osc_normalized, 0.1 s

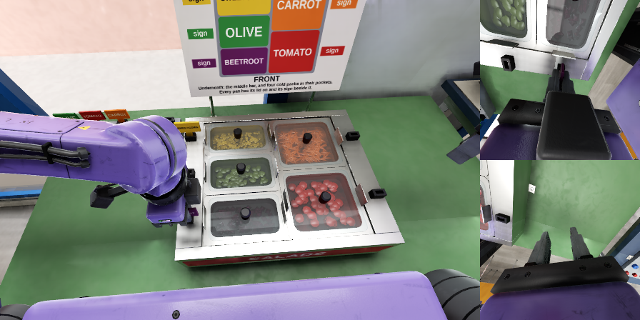R 338 -471 993, 0 0 -100, 50 -87 0, 40. L 268 95 933, -1 0 -100, -100 0 1, 8. Base. Head -4 58. Camera 119 -5 1357, 53 -4 -85, -7 -100 0

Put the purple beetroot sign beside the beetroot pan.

[0.000, 0.000, 0.000, 0.000, 0.000, 0.000, 0.16, 0.000, 0.003, 0.000, 0.000, 0.000, 0.007, 0.52, 0.000, 0.000, 0.000, 0.000, 0.000]
